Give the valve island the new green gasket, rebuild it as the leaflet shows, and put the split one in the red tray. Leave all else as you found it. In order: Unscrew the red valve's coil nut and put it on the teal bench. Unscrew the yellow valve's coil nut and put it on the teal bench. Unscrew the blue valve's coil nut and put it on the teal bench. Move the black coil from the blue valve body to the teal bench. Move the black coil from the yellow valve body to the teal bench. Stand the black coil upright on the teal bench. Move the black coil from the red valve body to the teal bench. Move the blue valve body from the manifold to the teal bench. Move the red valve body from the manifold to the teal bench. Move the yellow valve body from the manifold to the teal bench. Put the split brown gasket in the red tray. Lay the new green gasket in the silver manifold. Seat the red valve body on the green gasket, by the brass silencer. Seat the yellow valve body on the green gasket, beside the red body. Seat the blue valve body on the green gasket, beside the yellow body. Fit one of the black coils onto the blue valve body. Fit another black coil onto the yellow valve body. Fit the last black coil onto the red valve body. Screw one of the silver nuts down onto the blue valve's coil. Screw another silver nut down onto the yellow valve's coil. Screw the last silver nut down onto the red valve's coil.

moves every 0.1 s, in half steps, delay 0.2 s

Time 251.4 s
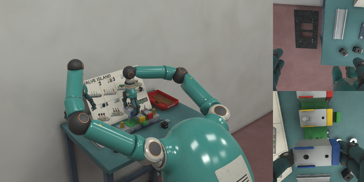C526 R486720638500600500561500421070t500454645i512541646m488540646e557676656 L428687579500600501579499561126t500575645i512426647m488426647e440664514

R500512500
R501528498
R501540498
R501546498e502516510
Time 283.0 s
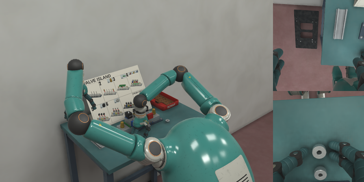C526 R499749609500600500421500439036t500473646i512526647m488527647e556672653 L428687579500600501579499561126t500575645i512426647m488426647e440664514

Rt500505500i500495500m500495500
Rt500505500i500495500m500495500
Rt500505500i500495500m500495500
Rt500505500i500495500m500495500
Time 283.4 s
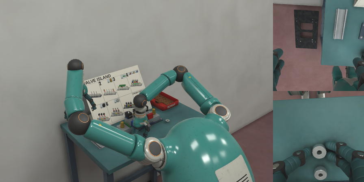C526 R499749609500600500421500439024t500479646i512520647m488521647e556672653 L428687579500600501579499561126t500575645i512426647m488426647e440664514

Rt500501500i500495500m500494500
Rt500504498i500498499m500497499
Rt500510496i500494497m500493497
Rt500517493i500490496m500489495
Rt500517493i500489496m500488495
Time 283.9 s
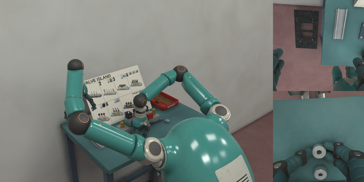C526 R499748609500600500421500439018t500482646i512517647m488517647e556672653 L428687579500600501579499561126t500575645i512426647m488426647e440664514

Ri500488496m500488495
R500498500
R500490500
R499476502
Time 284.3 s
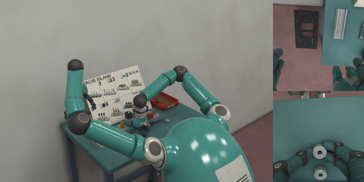C526 R499749609500600500421500439016t500483645i512516646m488517646e556672653 L428687579500600501579499561126t500575645i512426647m488426647e440664514

R498456506
R494440510500498500500
R489436519501484498500e512480495
R486442528501464498500e510488498
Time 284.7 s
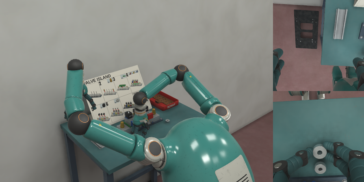C526 R499743609500600500421500439016t500483645i512516646m488517646e558670653 L428687579500600501579499561126t500575645i512426647m488426647e440664514

R484452531500434500500e508502507
R484464531500408500500e501516511
R480466538500398500500e497520510
R476464546500396500500e495520509
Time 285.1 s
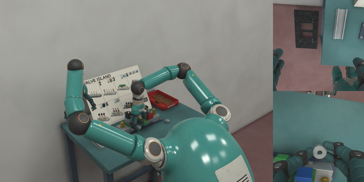C526 R496730615500600500448500415016t500483645i512516646m488517646e560669654 L428686579500600501579499561126t500575645i512426647m488426647e440664514

R473460550502394501500e492518506
R473462550502394501500e486516501
R473462550500396500500e489512498
R475462550500396500500e485510495
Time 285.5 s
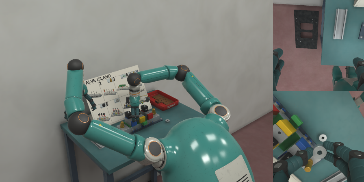C526 R491721625500600500523500403016t500483645i512516646m488517646e558673655 L428686579500600501579499561126t500575645i512426647m488426647e440664514

R476464546502394501500e482508493
R479472540502398501500e485508493
R481488537502416501500e488508495
R484504531502438501500
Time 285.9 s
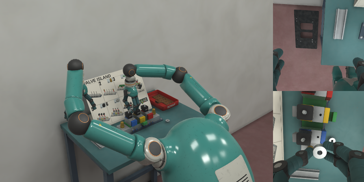C526 R486714636500600500585500447016t500483645i512516646m488517646e555675654 L428687579500600501579499561126t500575645i512426647m488426647e440664514

R489522519502468501500
R494532510500490500500
R499522504500498500500
hold
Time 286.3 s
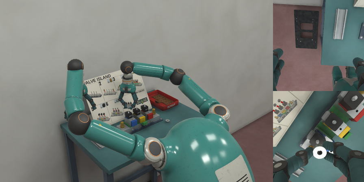C526 R483715641500600500598500481016t500483645i512516646m488517646e553677654 L428687579500600501579499561126t500575645i512426647m488426647e440664514

R500500500
hold
hold
R499504502
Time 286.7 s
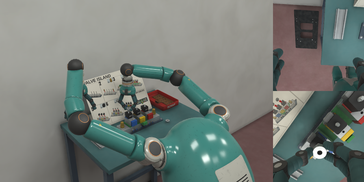C526 R483718642500600500598500482016t500483645i512516646m488517646e553679655 L428687579500600501579499561126t500575645i512426647m488426647e440664514

R496506502
R496508502
R499510502
R500512500
R500510500
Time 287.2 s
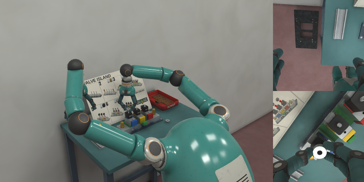C526 R482719642500600500598500482016t500483645i512516646m488517646e553680655 L428687579500600501579499561126t500575645i512426647m488426647e440664514

R500508500
R500508500
hold
R500500500
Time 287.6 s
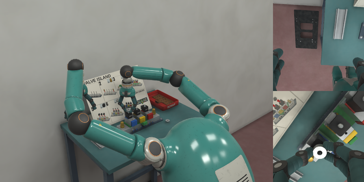C526 R482721642500600500598500482016t500484645i512516646m488517646e553681655 L428687579500600501579499561126t500575645i512426647m488426647e440664514

hold
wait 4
R498500499500514500500
R498500499500530500500
R498500499500546500500
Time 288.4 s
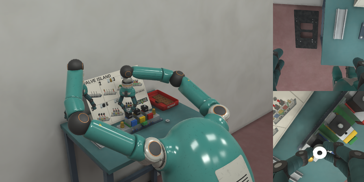C526 R482721642500600500598500481016t500483645i512516646m488517646e553681655 L428687579500600501579499561126t500575645i512426647m488426647e440664514

R498500499500560500500
R498500499500582500500e505486497
R498500499500602500500
R498500499500610500500
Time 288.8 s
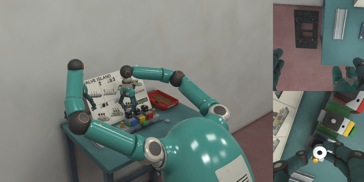C526 R482721642500600500588500452016t500484645i512516646m488517646e553680655 L428687579500600501579499561126t500575645i512426647m488426647e440664514

R497500497500612500500e504488495
R497500497500612500500
R497500497500612500500e502486494
R495500496500612500500
